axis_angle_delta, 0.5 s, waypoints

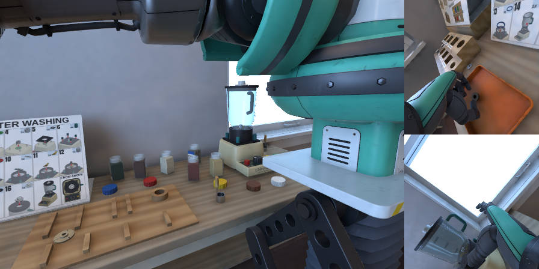R 419 -271 252, 57 82 0, 82 -57 0, 96, tips 15 -33 109, 21 127 110, 4 127 112, -12 127 108, -30 122 87. L 249 798 7, 0 0 -100, -25 -97 0, 15, tips 17 -26 107, 17 -68 108, 6 -44 74, -10 -40 64, -21 -40 58. Base. Camera -214 372 343, 90 -36 -24, -38 -92 -3

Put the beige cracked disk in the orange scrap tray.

right position: 0.0 0.0 0.0; thumb: 0.1 0.0 0.0; index: 0.0 0.0 -0.1; middle: 0.0 -0.1 0.0; ring: 0.0 0.0 0.0; little: 0.0 0.0 0.0
left position: 0.5 -3.9 2.5; rotation: 0.02 -0.01 -1.00 4.3; gripper: 1.5; thumb: 0.0 0.0 0.0; middle: 0.0 0.0 0.0; ring: 0.0 0.0 0.2; little: 0.0 0.1 0.2
